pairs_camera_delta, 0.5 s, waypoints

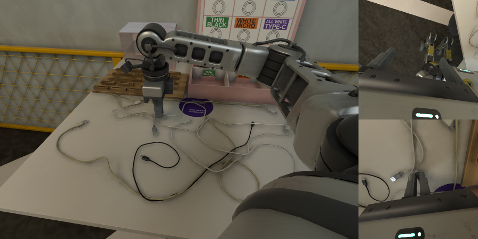R -61 -22 524, 0 74 67, 10 -66 74, 9. L -377 60 -143, 0 74 67, 77 -43 48, 110. Base. Head -40 42. Camera 361, 0 -74 -67

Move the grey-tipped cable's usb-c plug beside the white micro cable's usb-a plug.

R: position x=+54 y=-84 z=-74 rotation rx=+8.7 ry=+15.4 rz=+29.3 grip=-9 | L: position x=+0 y=+0 z=+0 | base forward=+0 left=+0 turn_left=+0.0
